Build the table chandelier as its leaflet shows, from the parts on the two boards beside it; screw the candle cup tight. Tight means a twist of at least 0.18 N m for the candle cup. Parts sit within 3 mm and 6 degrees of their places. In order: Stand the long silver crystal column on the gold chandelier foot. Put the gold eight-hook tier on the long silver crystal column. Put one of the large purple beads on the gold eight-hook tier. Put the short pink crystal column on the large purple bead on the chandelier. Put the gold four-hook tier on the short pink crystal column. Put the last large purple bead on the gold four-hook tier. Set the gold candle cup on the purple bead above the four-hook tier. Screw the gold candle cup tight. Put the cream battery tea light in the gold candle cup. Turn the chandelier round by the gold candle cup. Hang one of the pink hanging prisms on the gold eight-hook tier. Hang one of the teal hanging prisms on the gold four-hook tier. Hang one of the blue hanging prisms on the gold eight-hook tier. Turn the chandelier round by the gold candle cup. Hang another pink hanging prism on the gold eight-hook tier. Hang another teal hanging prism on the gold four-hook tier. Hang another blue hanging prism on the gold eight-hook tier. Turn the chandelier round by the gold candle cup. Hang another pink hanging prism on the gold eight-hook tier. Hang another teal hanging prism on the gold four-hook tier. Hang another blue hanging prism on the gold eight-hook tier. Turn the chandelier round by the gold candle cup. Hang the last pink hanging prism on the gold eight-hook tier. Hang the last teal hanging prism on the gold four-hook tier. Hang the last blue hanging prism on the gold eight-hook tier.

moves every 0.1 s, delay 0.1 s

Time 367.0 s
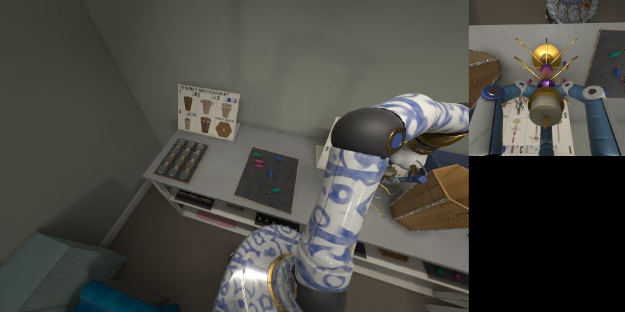C552 R634625325500600500438501579019t500479633i514506635m486507635e558550298 E520552

R499493499501552500500e494514519
R499493500501551500500e494514516
R499493499500546500500e496512512
R500493499500538500500
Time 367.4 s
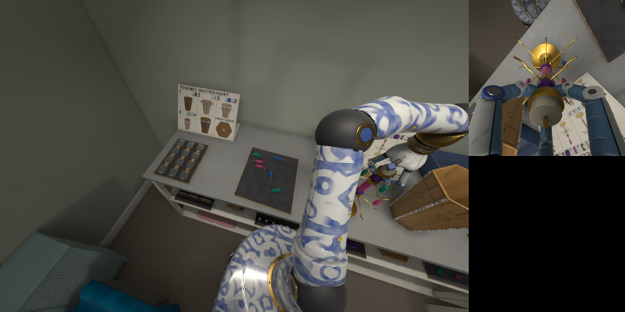C552 R634625325500600500509500600019t500479633i514506635m486506635e555556305 E520552

R500493499500528500500
R499494498500518500500
R499497498
R499500499500502500500
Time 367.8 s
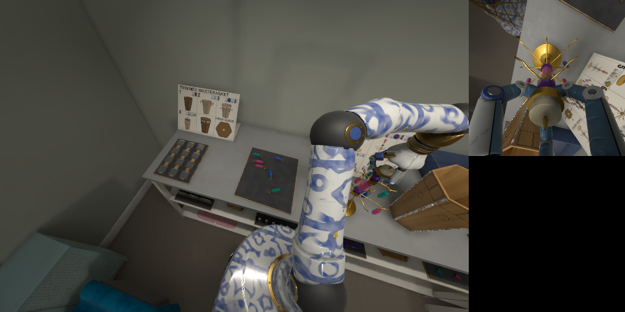C552 R634625325500600500545500589019t500479633i514507635m486506635e554559308 E520552

R499502499
R499502499
R499501499
R500507499i489495492m511495492
